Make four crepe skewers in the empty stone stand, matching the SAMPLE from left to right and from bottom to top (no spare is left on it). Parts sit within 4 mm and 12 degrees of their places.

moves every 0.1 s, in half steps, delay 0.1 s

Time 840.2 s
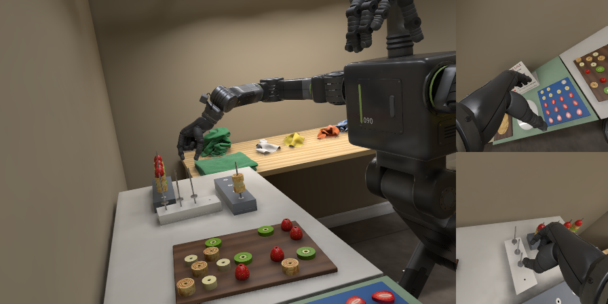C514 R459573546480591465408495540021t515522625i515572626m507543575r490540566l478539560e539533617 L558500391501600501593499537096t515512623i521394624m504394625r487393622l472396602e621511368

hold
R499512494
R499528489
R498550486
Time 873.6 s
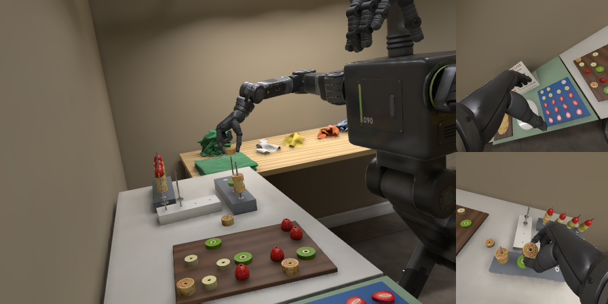C514 R493574558499593463400498496018t514524624i515569625m506545562r490543556l478542551e574530631 L558500391501600501593499537096t515512623i521394624m504394625r487393622l472396602e621511367

R498500496
R496500495
hold
hold
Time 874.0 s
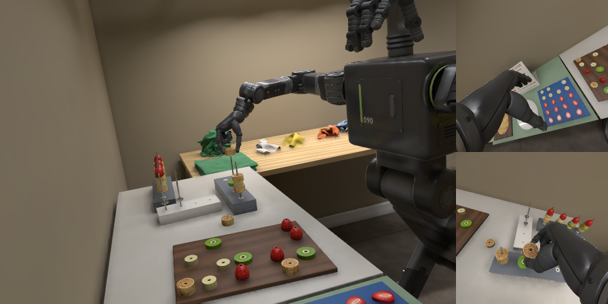C514 R493574558499593463400498496018t513524624i515569625m506545562r490543556l478542551e573530631 L558500391501600501593499537096t515512623i521394624m504394625r487393622l472396602e621511367

hold
R500502500
R498504499
R498508496
R498510496
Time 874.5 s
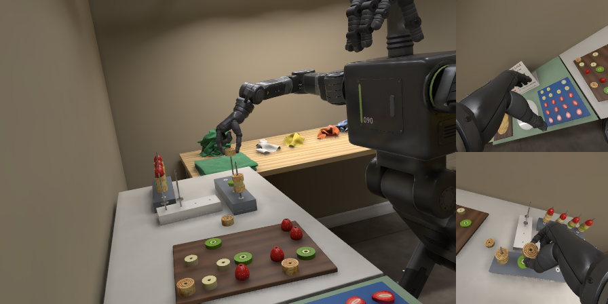C514 R493575558499593463400498496018t513524624i515569625m506545562r490543556l478542551e573530631 L558500391501600501593499537096t515512623i521394624m504394625r487393622l472396602e621511367

R500510497t502512498
R500508500
R500506500
hold
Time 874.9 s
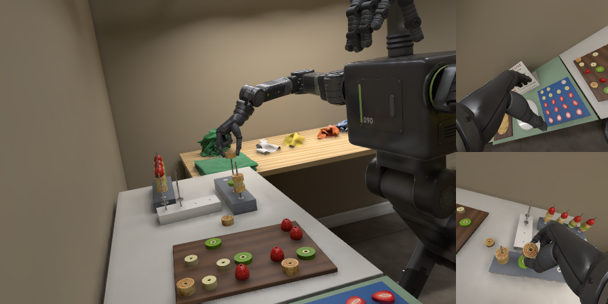C514 R493577557499593463400498496018t514524625i515569625m506545562r490543556l478542551e573530631 L558500391501600501593499537096t515512623i521394624m504394625r487393622l472396602e621511367

hold
hold
R498512499
R498530499
